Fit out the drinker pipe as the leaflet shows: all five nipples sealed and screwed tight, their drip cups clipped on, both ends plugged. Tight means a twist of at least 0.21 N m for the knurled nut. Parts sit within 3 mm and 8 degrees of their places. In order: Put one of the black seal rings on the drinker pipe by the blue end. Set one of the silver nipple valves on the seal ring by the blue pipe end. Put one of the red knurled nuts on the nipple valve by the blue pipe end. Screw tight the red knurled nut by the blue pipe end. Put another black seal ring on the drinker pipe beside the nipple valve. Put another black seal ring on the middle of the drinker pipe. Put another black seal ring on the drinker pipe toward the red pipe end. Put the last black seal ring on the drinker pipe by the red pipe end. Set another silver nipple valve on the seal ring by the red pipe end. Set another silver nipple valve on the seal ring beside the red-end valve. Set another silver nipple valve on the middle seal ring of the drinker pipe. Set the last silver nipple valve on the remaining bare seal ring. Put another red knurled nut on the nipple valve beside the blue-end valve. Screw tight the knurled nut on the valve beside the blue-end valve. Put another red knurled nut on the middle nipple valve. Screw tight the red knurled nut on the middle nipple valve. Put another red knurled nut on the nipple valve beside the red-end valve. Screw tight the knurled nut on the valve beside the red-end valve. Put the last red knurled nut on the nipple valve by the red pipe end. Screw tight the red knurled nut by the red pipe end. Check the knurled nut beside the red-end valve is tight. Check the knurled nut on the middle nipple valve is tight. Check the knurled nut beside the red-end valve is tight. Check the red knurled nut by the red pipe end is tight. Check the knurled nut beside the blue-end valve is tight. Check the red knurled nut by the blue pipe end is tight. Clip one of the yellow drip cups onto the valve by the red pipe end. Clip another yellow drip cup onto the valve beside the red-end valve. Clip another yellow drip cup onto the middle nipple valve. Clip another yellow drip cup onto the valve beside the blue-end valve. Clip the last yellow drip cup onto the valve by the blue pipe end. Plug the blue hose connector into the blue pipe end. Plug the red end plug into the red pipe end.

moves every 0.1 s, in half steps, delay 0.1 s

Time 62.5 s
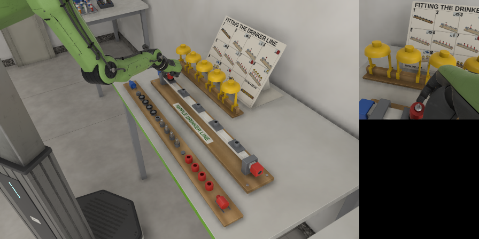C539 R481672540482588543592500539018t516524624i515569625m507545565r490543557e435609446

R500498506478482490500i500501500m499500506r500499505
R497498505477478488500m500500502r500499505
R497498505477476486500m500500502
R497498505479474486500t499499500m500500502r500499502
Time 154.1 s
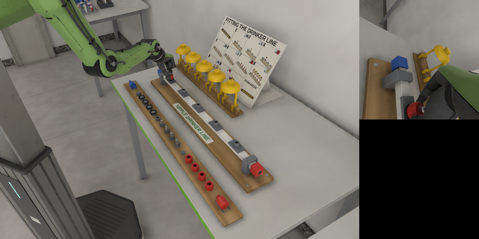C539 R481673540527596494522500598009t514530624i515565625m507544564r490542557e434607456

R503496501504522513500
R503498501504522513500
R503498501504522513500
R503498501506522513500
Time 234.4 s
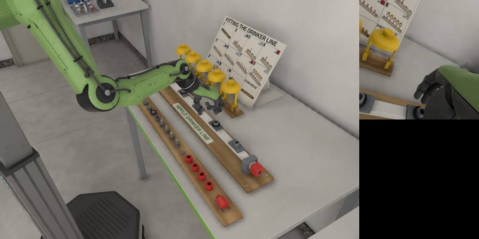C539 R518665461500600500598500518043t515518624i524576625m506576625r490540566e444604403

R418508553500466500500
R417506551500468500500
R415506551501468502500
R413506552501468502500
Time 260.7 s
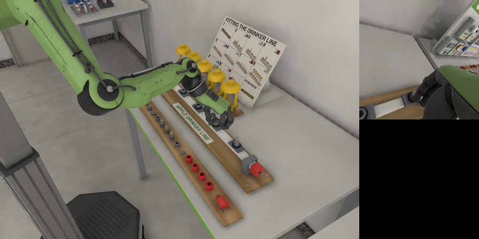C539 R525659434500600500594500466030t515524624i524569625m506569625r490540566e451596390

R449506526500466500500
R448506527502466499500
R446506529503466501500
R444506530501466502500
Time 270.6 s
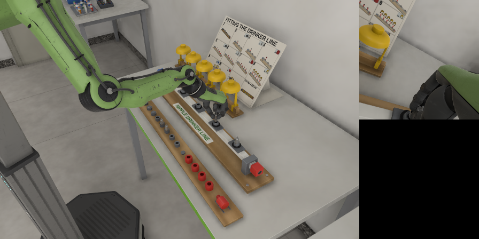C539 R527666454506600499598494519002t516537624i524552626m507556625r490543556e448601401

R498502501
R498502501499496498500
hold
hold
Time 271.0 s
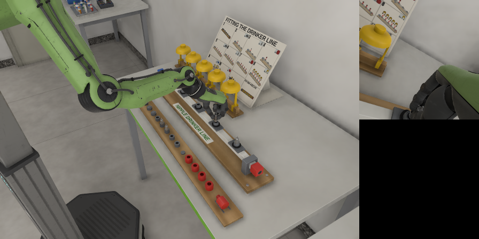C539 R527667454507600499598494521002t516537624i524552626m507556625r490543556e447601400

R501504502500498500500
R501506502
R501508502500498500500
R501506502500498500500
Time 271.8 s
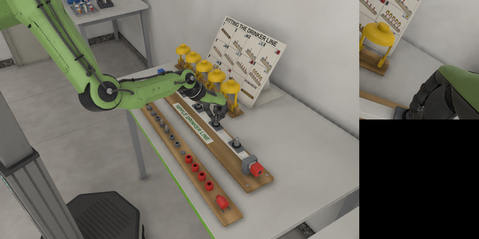C539 R527669455507600499597493524002t516537624i524552626m507556625r490543556e447602402

R500508500500498500500
R500508500
Ri499499499m499492496
hold
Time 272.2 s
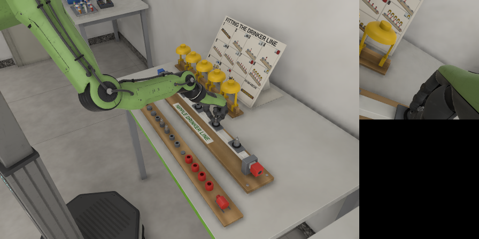C539 R527670455508600499597493525002t516537624i524551625m507556625r490543556e447602402

hold
hold
R500500500t500506499i500499500m500496499
R500498500t501500500i501500500m500500501
R500498500t500499500i500501500m500501500
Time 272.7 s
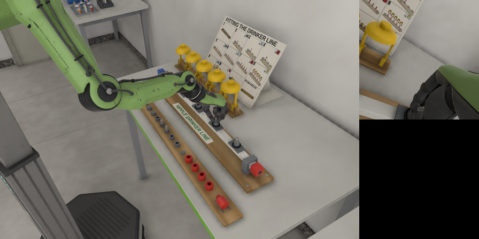C539 R527670455508600499597493525003t515536624i524552625m507556625r490543556e447602402

Rt500497500i500503500m500503500
Rt500497500i499504500m500504500
Rt500492499i500512500m500508499r500499502
Rt500491500i500515500m500510500r500498506
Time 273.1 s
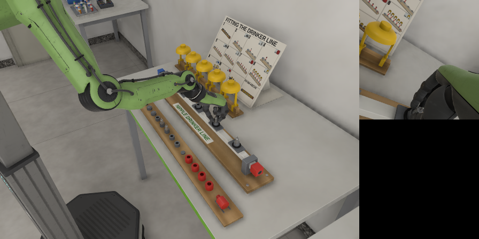C539 R527670455507600499597493525010t516533624i524556625m507560625r490543556e447602402

Ri500511500r500497507
R500498500r500498506
R500490500500502500500r500500504
R500480500500504500500r500500503
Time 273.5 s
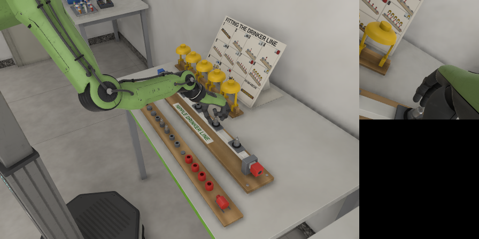C539 R527670455507600499597493525029t516525624i524569625m507569625r490540563e447602402

R501464502500508500500
R497452503500510500500r500500501
R476456505501504502500
R452468508501496502500
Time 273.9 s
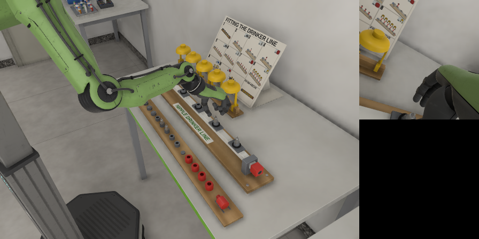C539 R526662455507600499598493520030t515524624i524569625m507569625r490540566e448601400

R429486514499488503500
R414500518499480504500
R405508519499476504500
R405508519499476504500
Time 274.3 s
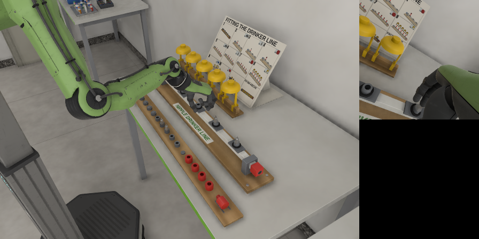C539 R512660458505600499595495529030t515524624i524569625m507569625r490540566e441602394

R406508521499476504500
R406510521500476506500
R406510521500476506500
R408512520501478504500
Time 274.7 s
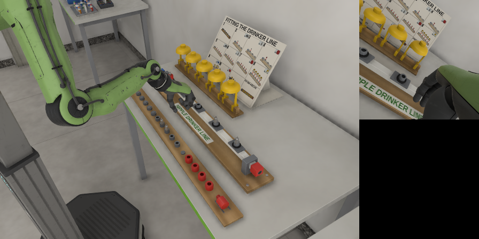C539 R493661461502600499589498545030t515524624i524569625m507569625r490540566e430604390

R424530519501480504500
R446550516501484504500
R472560511501490502500
R489560505501494502500
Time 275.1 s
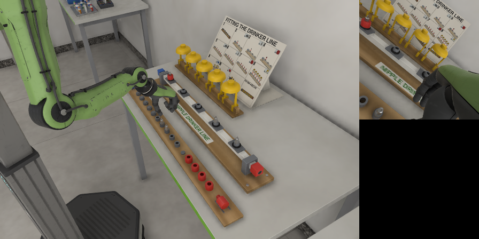C539 R479668465500600500583500556030t515524624i524569625m507569625r490540566e418606391

R499550503
R500538500
R500520500
hold
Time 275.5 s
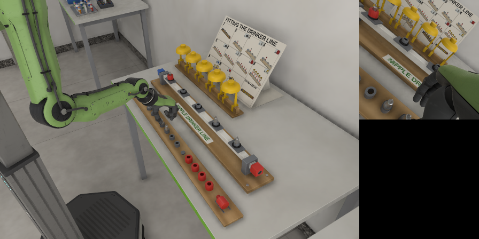C539 R479678465499600500581501558030t515524624i524569625m507569625r490540566e416608395

R500500500
hold
R500502500t500502500i500498500m500498500
R500508500500498500500t500505499m500498499
R498514501t499501500m500499500
R498520501
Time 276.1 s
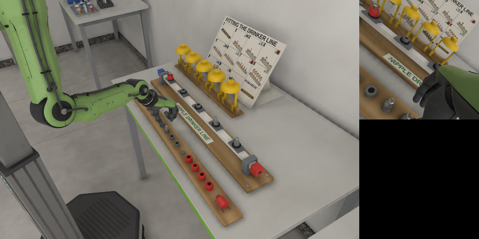C539 R479678465500600500581500558026t516526624i524568625m507568625r490540566e416608396

R500522500
R501522502500498500500
R500522500
R500522500
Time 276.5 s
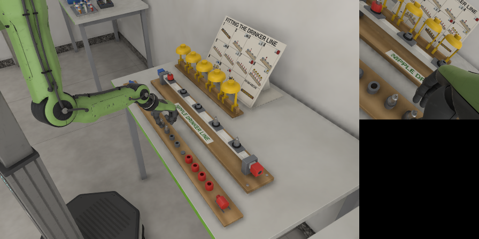C539 R479683465499600500581501559026t515526624i524567625m507568625r490540566e416608397

R499520498
R500512500
hold
hold
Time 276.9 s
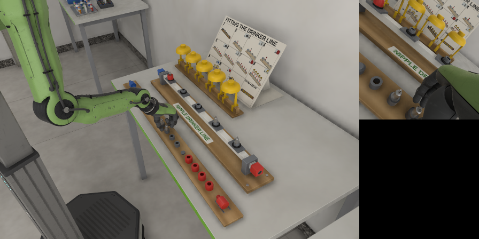C539 R479687465499600500581501559026t515526624i524567625m507568625r490540566e416609399

hold
Rt500505500i500496500m500495500
hold
Rt500505500i500495500m500495500
Rt500504500i500495500m500495500
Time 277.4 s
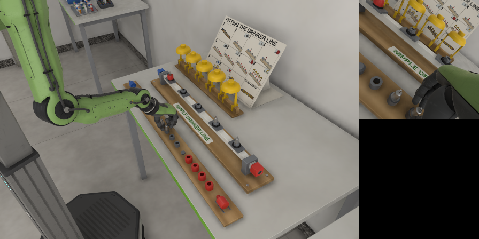C539 R479687465499600500581501559018t515530624i524564625m507563625r490540566e416609399

Rt500504500i500495500m500495500
Rt500505500i500495500m500495500
Rt500505500i500495500m500494500
Rt500505500i500495500m500494500
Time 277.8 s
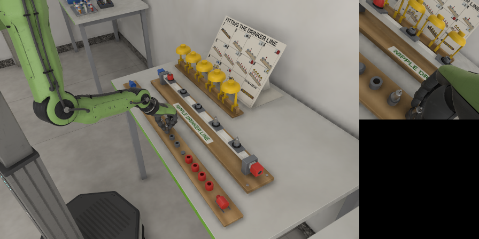C539 R479687465499600500581501559008t515535625i524557625m507558626r490540566e416609399

Rt500500499i500494500m500500499
Rt500504498i500499499m499498498
Rt501509497i499498498m499496498r500500499
Rt501511497i499498498m500495498r500500497
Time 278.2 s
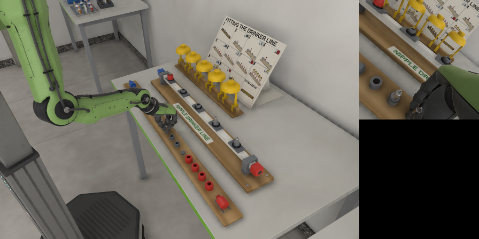C539 R479687465499600500581501559005t515535624i524554626m506556625r490540566e416609399

R498500501
Ri499496499m500495498r500500497
Rt500508498r500500497
R500492500
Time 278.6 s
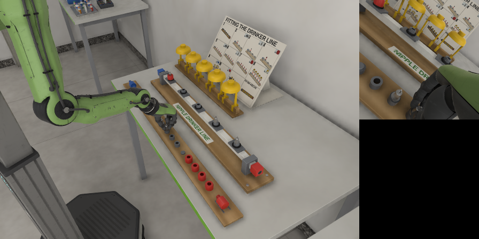C539 R479687465499600500581501559003t515537624i524555625m507556625r490540562e416609399

R500482500r500500497
R500468500
R501458502500502500500r500501497
R508444504500504500500
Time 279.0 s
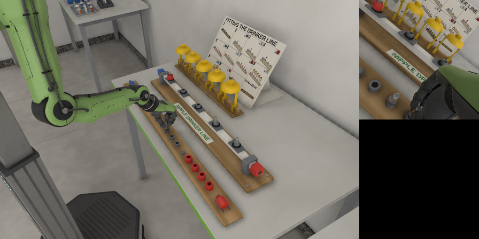C539 R479682465500600500581500559003t515537624i524555625m506556626r490540559e416608397

R517434507500506500500
R530430516500510500500i499495498r500501499
R541430523500512500500
R556438533500514500500
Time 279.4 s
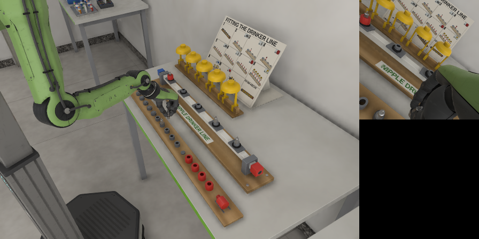C539 R483669467500600500584500554003t515537624i524555625m506556625r490542557e419608395

R566450538498516501500
R576470542498514501500
R578484543500512500500
R578492541500510500500
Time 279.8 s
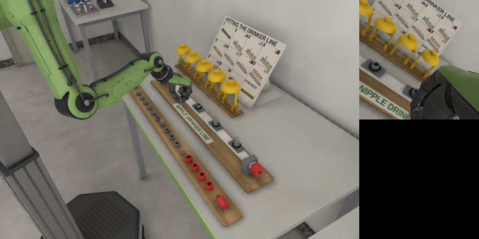C539 R497660475499600500589501546003t515537624i524554625m506556625r490542557e429608404

R570494537500508500500t500509497r500501499
R557506528t500511497m499494498
R539518519t500512496i498495498
R522524510m500494497
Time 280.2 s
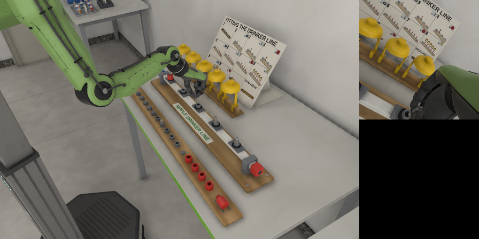C539 R510661482499600499591501541002t515538624i524554625m506556626r490543556e439608416

R509524501t500509497
R501516497t500507498i499496499m500495498
R499506498
hold
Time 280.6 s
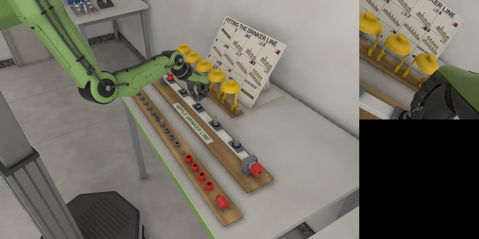C539 R512665483499600500591501542003t515537624i524555625m506556626r490543556e441607419

hold
R500504500
R499506498
R499508498
R499506498
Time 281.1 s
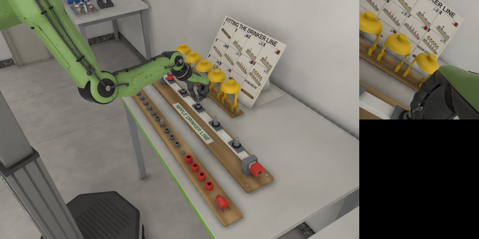C539 R512666483499600500591501542003t515537625i524554625m506555626r490543556e441607419

R500504500
hold
hold
hold
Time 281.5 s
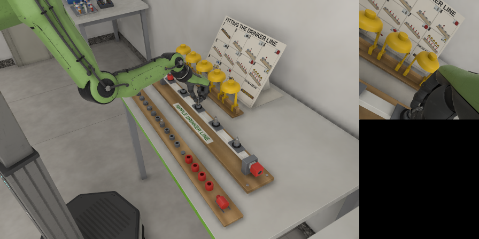C539 R512667483499600500591501542003t515537625i524554625m506555626r490543556e441607419

R500502500500498500500
R498506501
R498510501
R497510499
R497510499500498500500
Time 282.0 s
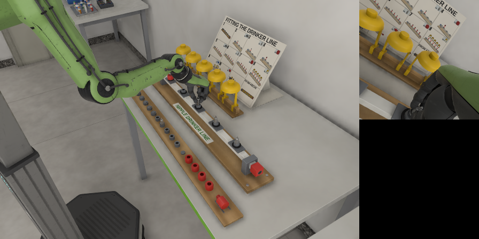C539 R512668483499600500591501542003t515537625i524554625m506555626r490543556e440607419

R497508499
R497510499
R497508499
R497506499
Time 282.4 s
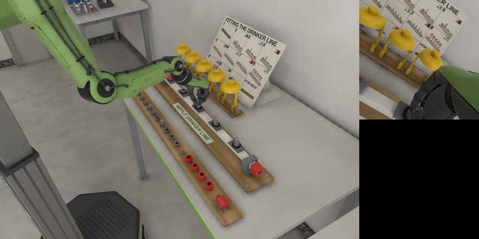C539 R511670482499600500590501543003t515537625i524554625m506555626r490543556e440607419

hold
Rt500509497i499495498m500494497
Rt500510497
Rt500508497i499496498m500495497
R499500498t500503499i499499499m500498499
R498498501t500499500i500501500m500501500
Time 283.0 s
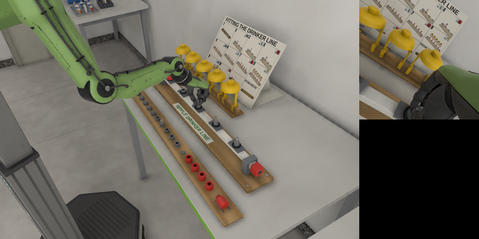C539 R511670482500600500590500543003t515538624i524554625m506556625r490543556e440607419

Rt500497500i500502500m500502500
Rt500496500i500503500m500503500
Rt500496500i500504500m500504500
Rt500489500i501513500m500513500r500498504
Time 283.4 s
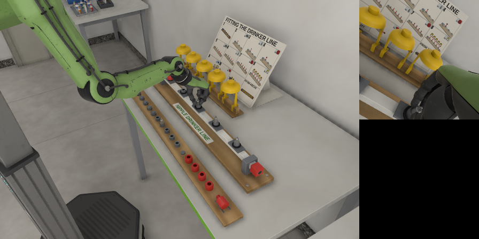C539 R511670482499600500590501543009t515534624i524558625m506559626r490543556e440607419

Ri500512500r500497506
Ri499508500m500507500r500497507
R500494500t500498500i499502500r500499506
R500484500500502500500
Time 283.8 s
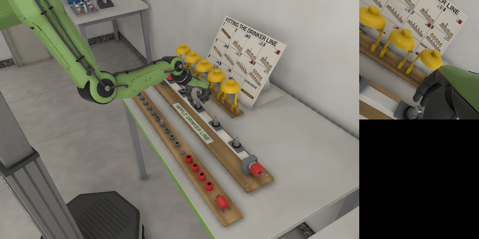C539 R511670482499600500590501543031t515524624i524570625m506570626r490539563e440607419

R500470500r500501502
R500458500500504500500
R487456498500502500500r500500501
R462464493500496500500
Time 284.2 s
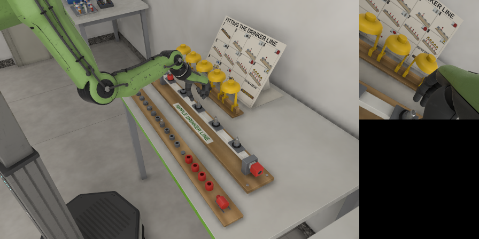C539 R511663482499600500591501541031t515524624i524570625m506570626r490540565e440607418

R438478488500490500500
R420492485500486500500
R411504483500482500500
R409510484500480500500
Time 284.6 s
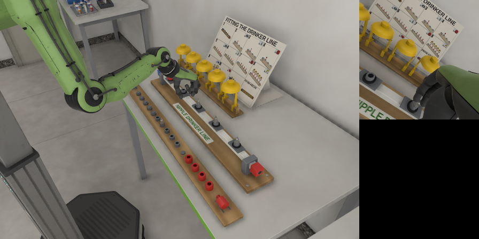C539 R498659480500600500588500548031t515524624i524570625m506570626r490540566e433609411

R409510484500480500500
R409510484501480502500
R416522486501482502500
R436542490501486502500
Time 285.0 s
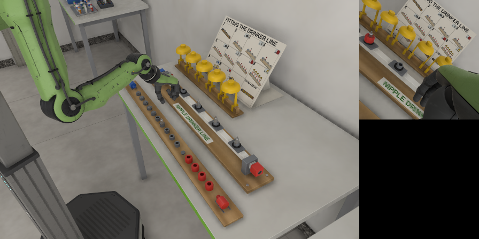C539 R480661476500600500580500560031t515524624i524570625m506570626r490540566e419610403

R461558495500490500500
R482562501500494500500
R494556502500496500500
R501544502
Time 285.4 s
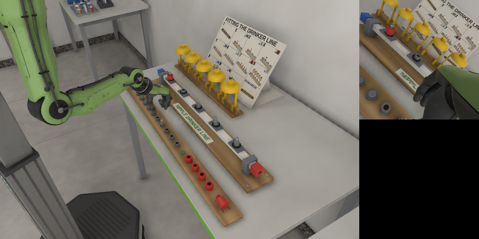C539 R473672475499600500576500565031t515524624i524570625m506570626r490540566e411610401

R500528500
R500512500
hold
hold
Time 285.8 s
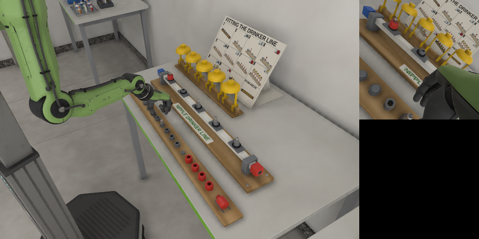C539 R473677475499600500575500566031t515524624i524570625m506570626r490540566e412610403

R502508499t500502500i500498500m500497500
R504516501t501504499i500499500m500497499
R504524499t500502500i500498500m500498500
R502526499
R500526500
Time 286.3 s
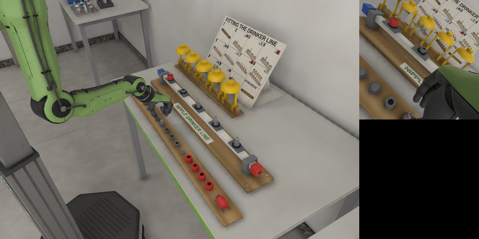C539 R474680475500600500575500566026t515527624i524568625m506567625r490540566e412610404

R500524500500498500500
R500522500
R500520500
R501512502
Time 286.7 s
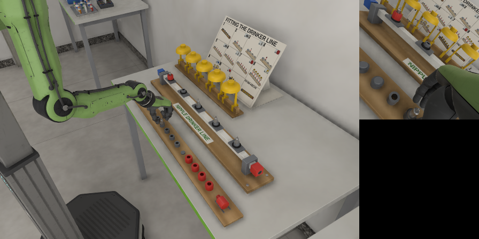C539 R474686475499600500575501566026t515527624i524567625m506567626r490540566e413611406

hold
hold
hold
Rt500505500i500496500m500494500
hold
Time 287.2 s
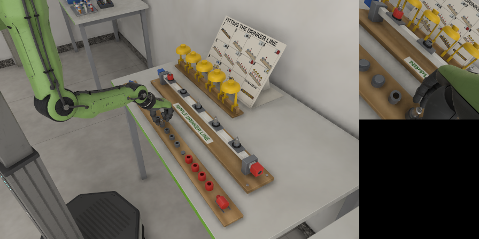C539 R474687475500600500575500566025t515527624i524567625m506567626r490540566e413611406

Rt500505500i500495500m500494500
Rt500505500i500495500m500494499
Rt500504500i500495500m500494500
Rt500504500i500495500m500495500
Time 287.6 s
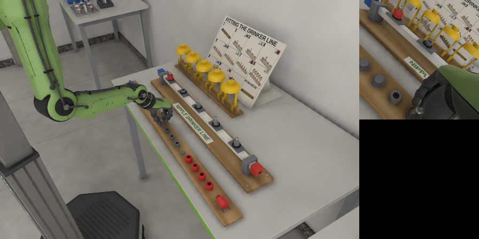C539 R474687475499600500575500566011t515533625i524561625m506558625r490540566e413611406

Rt500505500i500495500m500495500
Rt500500499i500495500m500500499
Rt500499500i500495500
Rt500506498i500499499m500496498
